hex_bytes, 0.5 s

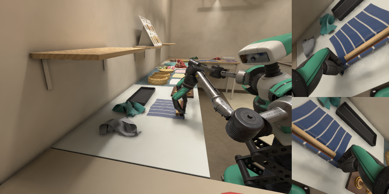R 264 358 1055, 26 96 -7, -93 27 25, 0, tips 13 40 125, 17 52 126, 4 51 126, -12 47 122, -28 49 110. L 199 354 807, 26 96 -7, 93 -27 -25, 0, tips 13 -39 125, 18 -51 126, 3 -48 126, -13 -47 122, -28 -49 109. Base. Camera 406, 0 33 94, 100 0 0

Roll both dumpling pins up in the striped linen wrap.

7FA8E77D697480A7FAFFF8008008008008008008008008008008008008008008008046FA7CE6A77FE801FFF800800800800800800800800800800800800800800800800800800
